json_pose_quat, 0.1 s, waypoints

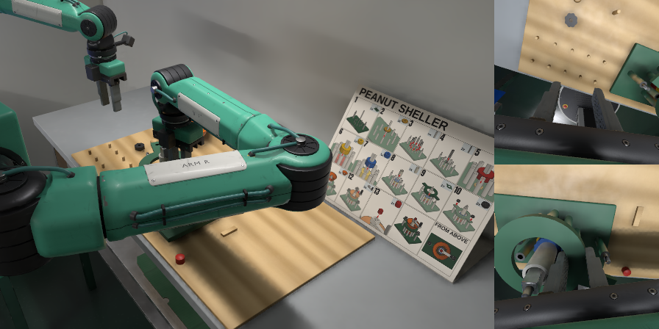R 494 -81 138, 1 0 -100, 10 -100 0, 24. L 516 211 201, 0 0 -100, 0 -100 0, 44. Camera -71 -777 723, 63 55 -54, 66 -75 1
{"right": {"position": [0.494, -0.081, 0.138], "rotation": [0.002, 0.999, 0.048, 0.003], "gripper": 0.024}, "left": {"position": [0.516, 0.211, 0.201], "rotation": [0.001, 1.000, -0.002, 0.000], "gripper": 0.044}}

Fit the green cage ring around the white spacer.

{"right": {"position": [0.503, -0.080, 0.137], "rotation": [-0.002, 0.988, 0.153, 0.002], "gripper": 0.000}, "left": {"position": [0.515, 0.210, 0.201], "rotation": [0.000, 1.000, -0.002, 0.000]}}
